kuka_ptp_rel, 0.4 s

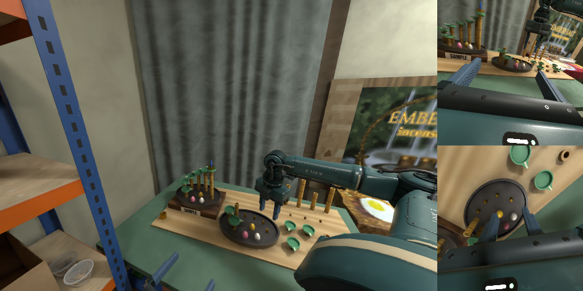R joints 74 95 -75 111 -89 89 -73, 337 -477 123, 0 0 -100, -100 3 0, 47. L joints 28 22 -73 112 156 7 58, 344 -156 111, 33 -94 7, -94 -33 0, 110. Torso joints 354. Base. Head -38 18. Camera 103 -57 526, 75 -58 -31, -61 -79 0

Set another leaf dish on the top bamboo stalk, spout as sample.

R: PTP_REL {A1 1.74, A2 14.56, A3 -7.43, A4 7.80, A5 0.06, A6 -6.21, A7 -16.71}
R: GRIP(51.8)
L: PTP_REL {A1 -0.75, A2 -0.15, A3 0.37, A4 -0.70, A5 -0.43, A6 -0.82, A7 -0.17}
SET_torso({t1 4.3})
